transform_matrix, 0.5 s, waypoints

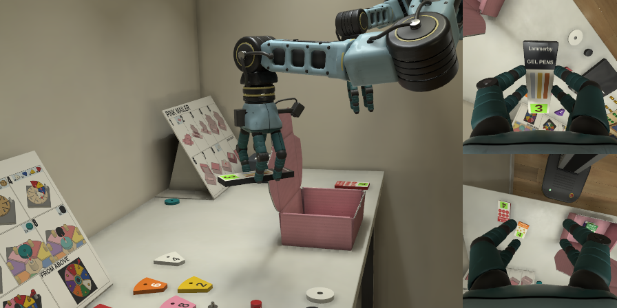R 289 -197 1072, -12 -3 -99, -24 97 0, 68, tips 19 -42 131, 19 42 131, -19 42 131, -19 -42 131. L 404 355 1013, 0 0 -100, -66 75 0, 38, tips 19 27 130, 19 -27 130, -19 -28 130, -19 26 130. Base. Camera 87 1365 1263, 34 -92 -20, -94 -34 -4
right matrix: -0.965 -0.237 -0.115 0.289 -0.235 0.971 -0.029 -0.197 0.119 -0.001 -0.993 1.072; gripper: 0.068; thumb: 0.019 -0.042 0.131; index: 0.019 0.042 0.131; middle: -0.019 0.042 0.131; ring: -0.019 -0.042 0.131
left matrix: -0.749 -0.663 -0.004 0.404 -0.663 0.749 0.003 0.355 0.001 0.005 -1.000 1.013; gripper: 0.038; thumb: 0.019 0.027 0.130; index: 0.019 -0.027 0.130; middle: -0.019 -0.028 0.130; ring: -0.019 0.026 0.130
base: 0.000 0.000 0.000

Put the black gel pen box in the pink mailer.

right matrix: -0.965 -0.237 -0.115 0.288 -0.235 0.971 -0.029 -0.197 0.119 -0.001 -0.993 1.073; gripper: 0.069; thumb: 0.019 -0.043 0.131; middle: -0.019 0.043 0.131; ring: -0.019 -0.043 0.131
left matrix: -0.328 -0.945 0.000 0.336 -0.945 0.328 -0.003 0.228 0.003 -0.001 -1.000 0.950; gripper: 0.023; thumb: 0.019 0.014 0.127; index: 0.019 -0.007 0.124; middle: -0.019 -0.006 0.124; ring: -0.019 0.005 0.124
